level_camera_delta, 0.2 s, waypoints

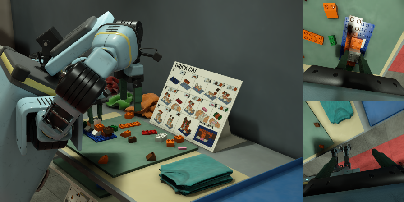R -70 473 1435, 0 100 0, 38 0 -92, 110. L -247 738 2001, 1 100 0, -83 0 -55, 31. Base. Camera 1613, 0 31 95, 100 1 0

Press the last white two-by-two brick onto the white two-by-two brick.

R500500501 L499501499500500501515 B500500500
